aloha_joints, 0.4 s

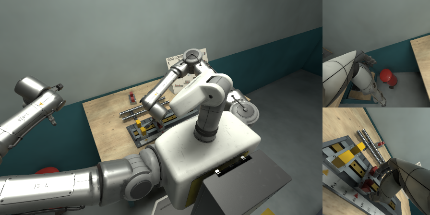R joints 101 27 -92 120 -116 99 -76, 455 -27 87, 2 -37 -93, 100 6 0, 48, tips 13 18 134, 26 82 136, 7 83 135, -11 45 65. L joints -16 113 26 123 77 -74 77, 526 513 299, 0 0 -100, -82 -57 0, 104, tips 9 10 133, 25 -112 135, 7 -113 135, -11 -113 131. Torso joints 703. Base. Camera -172 264 815, 67 -33 -66, -44 -90 -1
[-0.274, 1.965, 0.446, 2.154, 1.348, -1.300, 1.351, 1.00, 0.009, 0.010, 0.133, 0.025, -0.112, 0.135, 0.007, -0.113, 0.135, -0.011, -0.113, 0.131, 1.768, 0.465, -1.611, 2.087, -2.028, 1.729, -1.331, 0.46, 0.013, 0.018, 0.134, 0.026, 0.082, 0.136, 0.007, 0.083, 0.135, -0.011, 0.045, 0.065, 0.703, 0.000, 0.000, 0.000]

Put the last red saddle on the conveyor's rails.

[-0.277, 1.969, 0.445, 2.152, 1.349, -1.296, 1.352, 1.00, 0.009, 0.010, 0.133, 0.025, -0.112, 0.135, 0.007, -0.113, 0.135, -0.011, -0.113, 0.131, 1.804, 0.559, -1.554, 1.966, -1.988, 1.646, -1.481, 0.47, 0.013, 0.018, 0.134, 0.026, 0.082, 0.135, 0.007, 0.084, 0.135, -0.011, 0.044, 0.071, 0.702, 0.000, 0.000, 0.000]
